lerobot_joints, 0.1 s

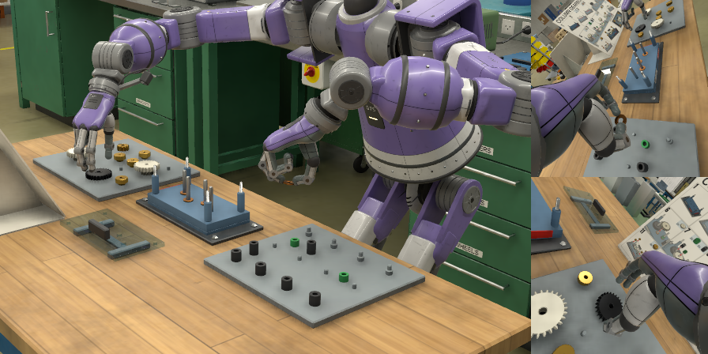R joints 101 65 -77 95 83 -50 -1, 571 -278 53, 1 0 -100, 86 51 1, 67, tips 15 6 124, 24 88 126, 6 88 125, -10 41 66. L joints 101 72 -67 113 97 -62 -16, 477 224 121, 0 0 -100, -59 81 0, 6, tips 18 -31 107, 19 -60 108, 7 -44 64, -10 -42 56. Torso joints 404. Base. Camera 1408 1311 662, -59 -73 -34, -78 63 1
{"right_j1.pos": 100.8, "right_j2.pos": 64.7, "right_j3.pos": -77.3, "right_j4.pos": 95.2, "right_j5.pos": 82.9, "right_j6.pos": -50.0, "right_j7.pos": -1.1, "right_grip.pos": 70, "right_thumb_x.pos": 14.8, "right_thumb_y.pos": 6.0, "right_thumb_z.pos": 124.1, "right_index_x.pos": 23.5, "right_index_y.pos": 87.8, "right_index_z.pos": 125.6, "right_middle_x.pos": 6.0, "right_middle_y.pos": 87.8, "right_middle_z.pos": 125.4, "right_ring_x.pos": -10.1, "right_ring_y.pos": 40.7, "right_ring_z.pos": 65.9, "left_j1.pos": 100.6, "left_j2.pos": 71.7, "left_j3.pos": -67.1, "left_j4.pos": 113.1, "left_j5.pos": 97.0, "left_j6.pos": -61.9, "left_j7.pos": -15.7, "left_grip.pos": 6, "left_thumb_x.pos": 18.3, "left_thumb_y.pos": -31.2, "left_thumb_z.pos": 107.0, "left_index_x.pos": 18.7, "left_index_y.pos": -60.0, "left_index_z.pos": 107.8, "left_middle_x.pos": 6.7, "left_middle_y.pos": -44.2, "left_middle_z.pos": 63.5, "left_ring_x.pos": -10.1, "left_ring_y.pos": -42.2, "left_ring_z.pos": 56.0, "t1.pos": 404.0, "forward.pos": 0.0, "left.pos": 0.0, "turn_left.pos": 0.0}

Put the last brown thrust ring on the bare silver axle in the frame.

{"right_j1.pos": 100.8, "right_j2.pos": 64.8, "right_j3.pos": -77.3, "right_j4.pos": 95.3, "right_j5.pos": 82.9, "right_j6.pos": -50.1, "right_j7.pos": -1.1, "right_grip.pos": 69, "right_thumb_x.pos": 14.6, "right_thumb_y.pos": 6.4, "right_thumb_z.pos": 124.5, "right_index_x.pos": 23.6, "right_index_y.pos": 87.5, "right_index_z.pos": 125.6, "right_middle_x.pos": 6.1, "right_middle_y.pos": 87.6, "right_middle_z.pos": 125.3, "right_ring_x.pos": -10.1, "right_ring_y.pos": 40.6, "right_ring_z.pos": 65.5, "left_j1.pos": 101.7, "left_j2.pos": 62.4, "left_j3.pos": -67.5, "left_j4.pos": 111.4, "left_j5.pos": 93.7, "left_j6.pos": -63.2, "left_j7.pos": -12.7, "left_grip.pos": 0, "left_thumb_x.pos": 18.2, "left_thumb_y.pos": -33.1, "left_thumb_z.pos": 104.9, "left_index_x.pos": 19.3, "left_index_y.pos": -55.6, "left_index_z.pos": 105.8, "left_middle_x.pos": 6.8, "left_middle_y.pos": -44.2, "left_middle_z.pos": 63.5, "left_ring_x.pos": -10.0, "left_ring_y.pos": -42.2, "left_ring_z.pos": 55.9, "t1.pos": 403.7, "forward.pos": -0.1, "left.pos": 0.0, "turn_left.pos": 0.0}
